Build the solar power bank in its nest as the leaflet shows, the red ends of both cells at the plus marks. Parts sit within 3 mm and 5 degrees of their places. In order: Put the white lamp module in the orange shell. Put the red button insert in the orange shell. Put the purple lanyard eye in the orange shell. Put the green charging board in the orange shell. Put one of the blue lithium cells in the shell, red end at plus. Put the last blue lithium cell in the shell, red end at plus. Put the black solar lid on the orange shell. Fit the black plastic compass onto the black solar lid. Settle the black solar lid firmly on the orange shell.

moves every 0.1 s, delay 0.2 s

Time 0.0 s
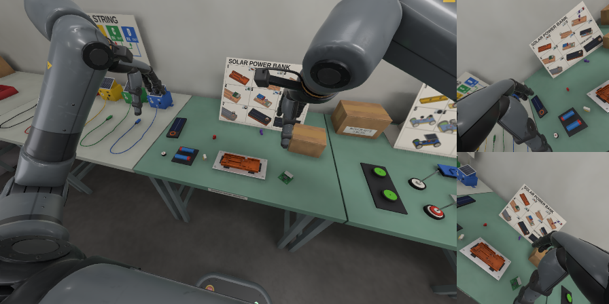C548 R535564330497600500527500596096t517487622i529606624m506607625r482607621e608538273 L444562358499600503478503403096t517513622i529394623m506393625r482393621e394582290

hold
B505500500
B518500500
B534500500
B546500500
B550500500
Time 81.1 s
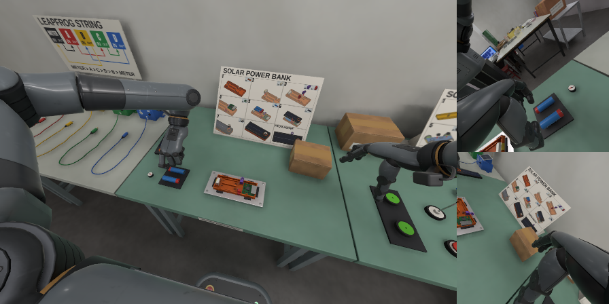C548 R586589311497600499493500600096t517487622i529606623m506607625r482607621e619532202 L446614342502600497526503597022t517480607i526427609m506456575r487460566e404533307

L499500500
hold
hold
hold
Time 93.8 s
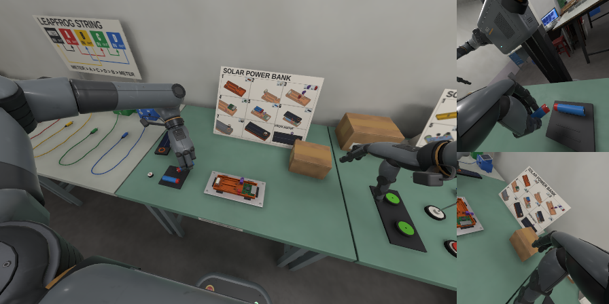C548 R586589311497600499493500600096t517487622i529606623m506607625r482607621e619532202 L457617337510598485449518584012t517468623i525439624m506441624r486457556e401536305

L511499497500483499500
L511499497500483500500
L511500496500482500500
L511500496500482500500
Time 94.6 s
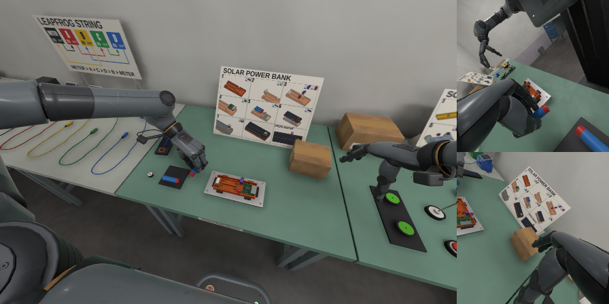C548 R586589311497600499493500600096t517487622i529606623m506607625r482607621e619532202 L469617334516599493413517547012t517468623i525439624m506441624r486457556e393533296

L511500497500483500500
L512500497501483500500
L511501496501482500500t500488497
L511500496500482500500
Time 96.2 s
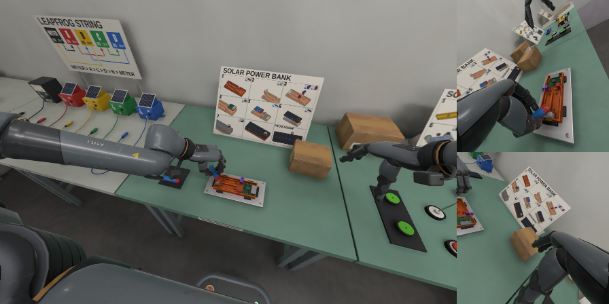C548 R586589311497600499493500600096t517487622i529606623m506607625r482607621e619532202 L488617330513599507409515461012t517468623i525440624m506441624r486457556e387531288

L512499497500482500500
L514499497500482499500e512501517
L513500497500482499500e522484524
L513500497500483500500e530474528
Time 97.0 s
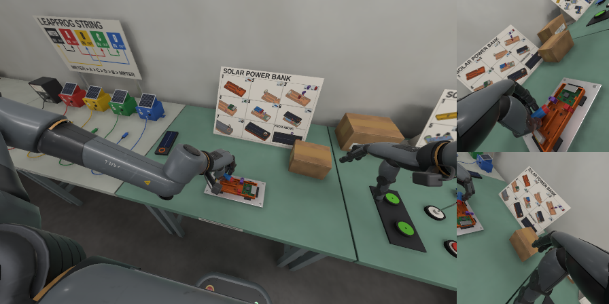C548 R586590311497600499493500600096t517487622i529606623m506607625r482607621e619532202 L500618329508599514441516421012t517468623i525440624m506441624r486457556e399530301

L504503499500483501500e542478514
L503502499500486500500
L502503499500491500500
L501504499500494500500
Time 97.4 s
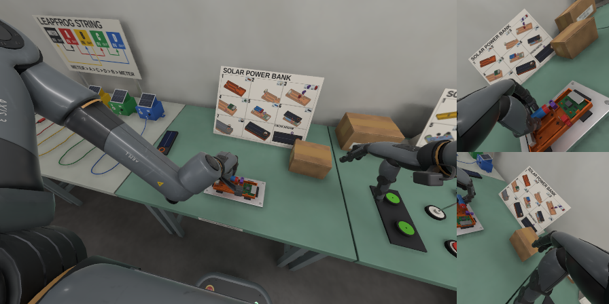C548 R586589311497600499493500600096t517487622i529606623m506607625r482607621e619532202 L502619329504599515464516408012t517468623i525440624m506441624r486457556e418518310

L500502500e502506503
L500501499e496508502
L500501500
hold
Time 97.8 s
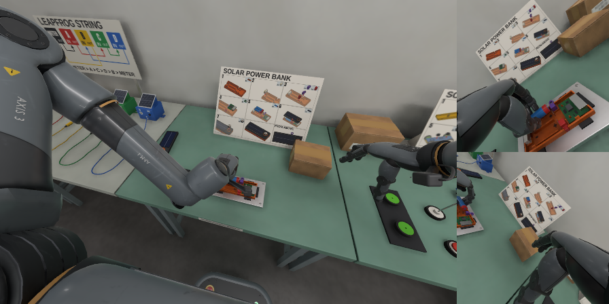C548 R586590311497600499493500600096t517487622i529606623m506607625r482607621e619532202 L503620330503599516474516405012t517468623i525440624m506441624r486457556e422520312

L500500500
hold
hold
L500500499499500500500e498503499
L500501500e495506499
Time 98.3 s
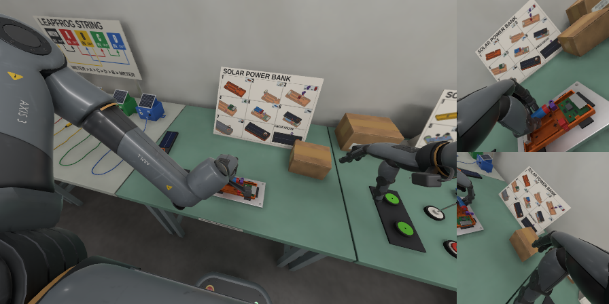C548 R586590311497600499493500600096t517487622i529606623m506607625r482607621e619532202 L503621330502599516474516405012t517468623i525440624m506441624r486457556e421522313

L499502500499501501500e494508500
L499502501499501501500
L500502501499501500500e494507500
L500502500499501500500
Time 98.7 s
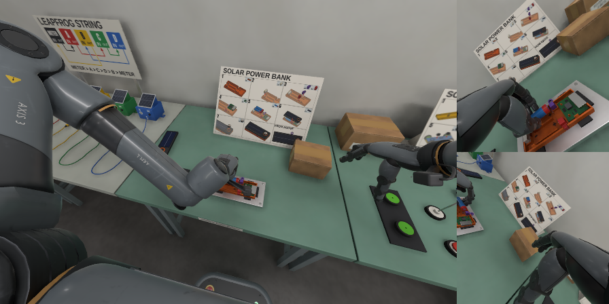C548 R586589311497600499493500600096t517487622i529606623m506607625r482607621e619532202 L503621330502599514473514405012t517468623i525440624m506441624r486457556e419523312

Le494507499
L500500500
hold
hold
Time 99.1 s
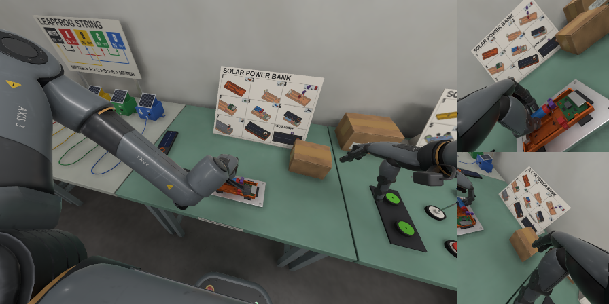C548 R586589311497600499493500600096t517487622i529606623m506607625r482607621e619532202 L503621330502599513472513405012t517468623i525440624m506441624r486457556e417525312

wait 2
L499500499500501500500
hold
L499500499
L500501499
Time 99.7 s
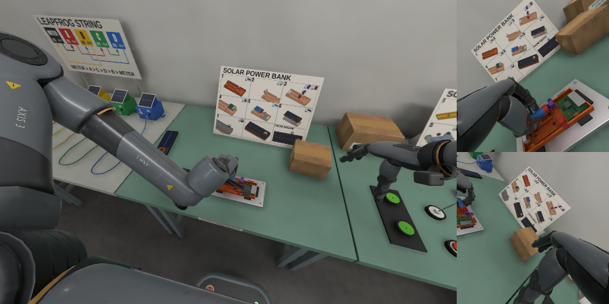C548 R586589311497600499493500600096t517487622i529606623m506607625r482607621e619532202 L503621330502599513471513405012t517468623i525440624m506441624r486457556e416526312

hold
L500501500
L500502500
L500502500
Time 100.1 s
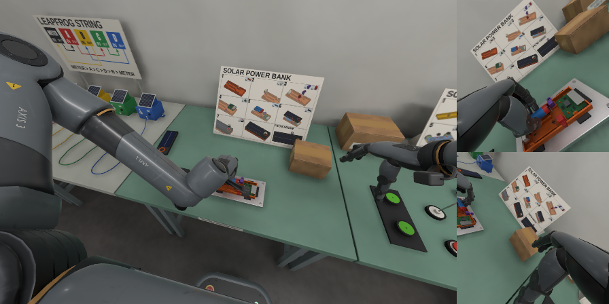C548 R586589311497600499493500600096t517487622i529606623m506607625r482607621e619532202 L503622329502599513471513405012t517468623i525440624m506441624r486457556e416526312

L500501500e497504500
L500501500
Le494508500
L500501500
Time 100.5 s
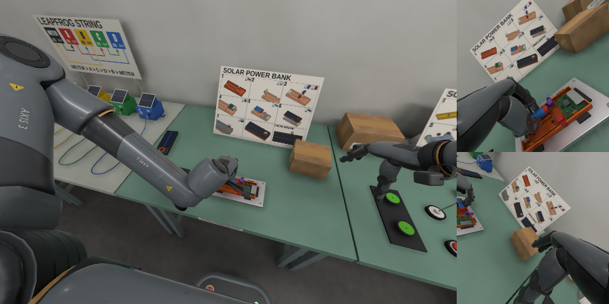C548 R586589311497600499493500600096t517487622i529606623m506607625r482607621e619532202 L503622329502599513471513405012t517468623i525440624m506441624r486457556e416527313

L499502500
L500503500
L500500500
hold
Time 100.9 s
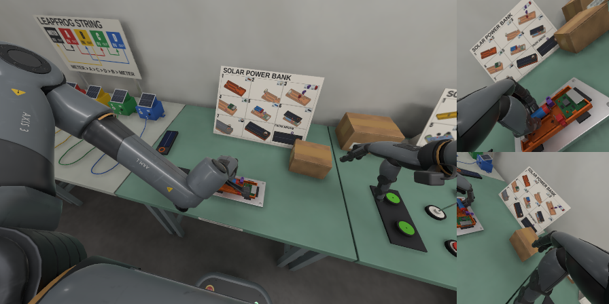C548 R586589311497600499493500600096t517487622i529606623m506607625r482607621e619532202 L503623329502599513471513405012t517468623i525440624m506441624r486457556e415529313

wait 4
Lt501490497i500504499m500506497
Lt500496499i500502500m500503499
Lt500501500i500499500m500499500
Lt500501500i500499500
Lt500501500i500498500m500498500
Lt500502500i500498500m500498500
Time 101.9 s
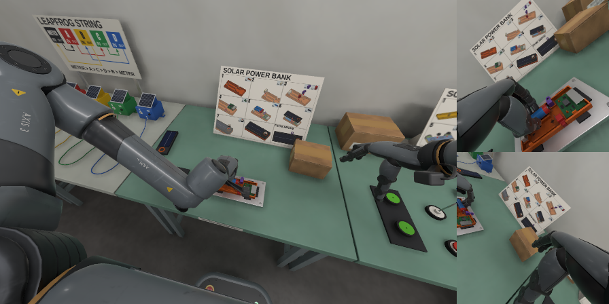C548 R586589311497600499493500600096t517487622i529606623m506607625r482607621e619532202 L503623329502599513471513405012t517469624i525440624m506441624r486457556e415529313

Lt500503500i500497500m500497500
Lt500503500i500498500
Li500498500m500497500r500501504
Li500498500m500497500r500503506
Lr500503507
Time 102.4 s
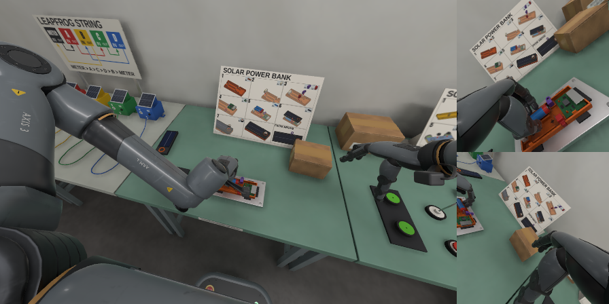C548 R586589311497600499493500600096t517487622i529606623m506607625r482607621e619532202 L503623329502599513471513405020t516473624i525436624m506437624r486457556e415529313

Lm500498501r500501505
Lr500500504
hold
Lr500500502
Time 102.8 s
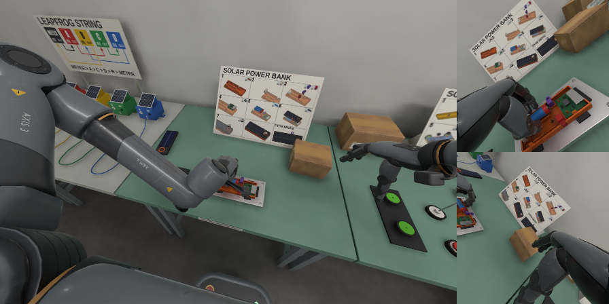C548 R586589311497600499493500600096t517487622i529606623m506607625r482607621e619532202 L503623329502599513471513405023t516473624i525434624m506434624r487460564e415529313

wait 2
L500498500498500500500t500499500
L500495500497500501500
L500494500496499501500
L500494501496498501500
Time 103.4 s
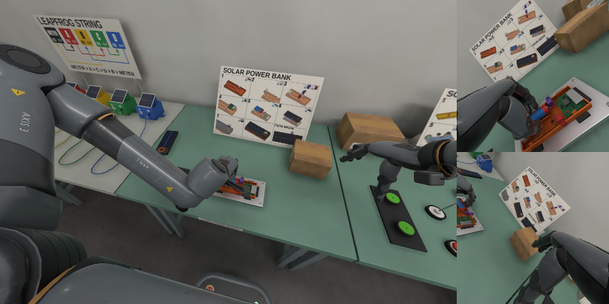C548 R586589311497600499493500600096t517487622i529606623m506607625r482607621e619532202 L503623329502599513471513405024t516474624i525434624m506433625r487460566e415529312

L500495501495498501500
L500496500495499501500
L500498500497500501500
hold
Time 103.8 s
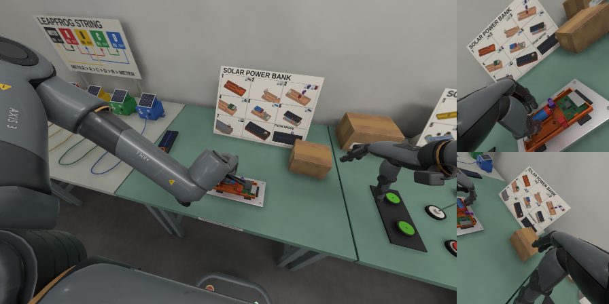C548 R586589311497600499493500600096t517487622i529606623m506607625r482607621e619532202 L503620329500600506473506404023t517473624i525434624m506433625r487460567e414526311

hold
Lt500497500i500501501m500503500
Lt500495500i500504501m500506500
Lt500495500
Lt500495500i499507500m500506500
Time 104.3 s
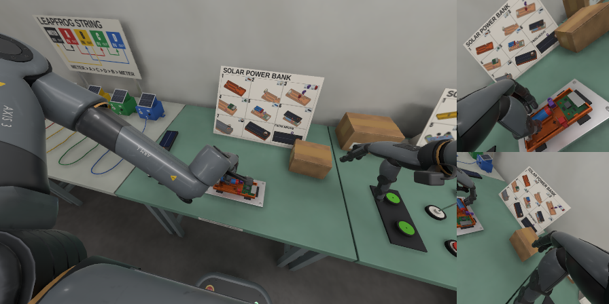C548 R586589311497600499493500600096t517487622i529606623m506607625r482607621e619532202 L503620329499600503473503404022t517472624i525434625m506434625r487460567e414525311

Lt500496500i499507499m500506500
Lt500496500i499507499m500506500
Lt500495500i499507500m500506500
Lt500495500m500505500
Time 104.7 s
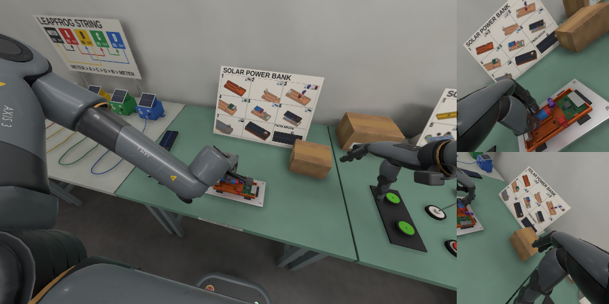C548 R586589311497600499493500600096t517487622i529606623m506607625r482607621e619532202 L503620329499600503473503404008t517466624i525441625m506441625r487460567e414525311

Lt500495500i500504500
Lt500499500i500503499m500502499
Lt501492497i500506498m500506497r500500499
Lt502482493i499510496m500510495r500500497
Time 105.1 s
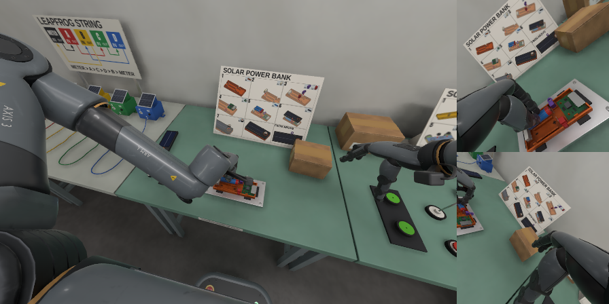C548 R586589311497600499493500600096t517487622i529606623m506607625r482607621e619532202 L503620329499600503473503404000t517461624i524447625m506447625r487460567e414525311

Lt504473487i499514493m500513493
Lt504473487i499515493m500512493r500500497
L500502500r500500497
L500505500r500500497
